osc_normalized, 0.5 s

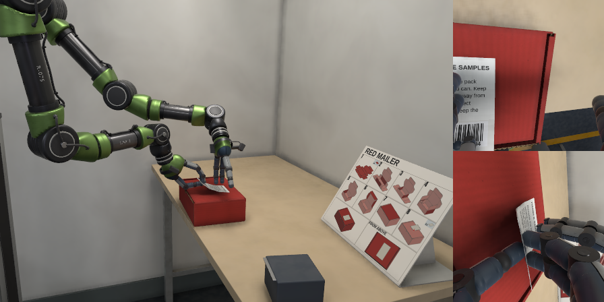R 576 -11 123, 86 -1 -50, 50 -5 86, 0, tips 0 -11 144, 12 2 146, -12 3 145. L 642 -82 137, 3 -22 -97, -2 -97 22, 126, tips 0 75 146, 12 -74 147, -12 -74 147. Base. Camera 256 -1285 553, 30 92 -24, 95 -30 2

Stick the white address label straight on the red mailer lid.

[0.008, 0.002, -0.035, 0.000, 0.182, 0.001, 1.00, 0.000, 0.000, 0.000, 0.000, 0.000, 0.000, 0.000, 0.000, 0.000, -0.039, 0.003, -0.043, 0.000, 0.000, 0.000, -1.00, 0.000, 0.000, 0.000, 0.000, 0.000, 0.000, 0.000, 0.000, 0.000, 0.000, 0.000, 0.000]
